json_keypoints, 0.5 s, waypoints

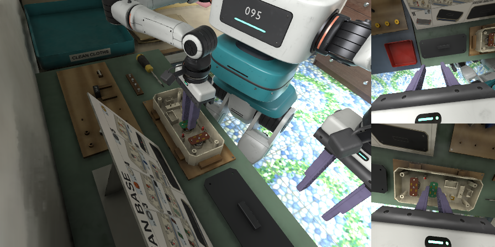R 360 -4 47, 0 0 -100, -32 -95 0, 25. L 438 360 189, 0 0 -100, -33 -94 0, 50. Base. Camera 765 289 583, -54 -40 -74, -67 74 9
{"right": {"points": [360.3, -4.0, 166.9, 367.2, 17.6, 46.9, 352.6, -25.0, 46.8]}, "left": {"points": [437.7, 359.7, 309.3, 426.4, 326.9, 189.2, 449.4, 392.9, 189.4]}, "base": [0.0, 0.0, 0.000]}

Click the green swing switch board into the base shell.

{"right": {"points": [359.5, -2.6, 166.7, 369.6, 25.0, 46.5, 349.6, -31.5, 46.9]}, "left": {"points": [437.8, 359.7, 309.7, 426.5, 326.9, 189.6, 449.5, 392.9, 189.7]}, "base": [-0.2, 0.0, 0.000]}
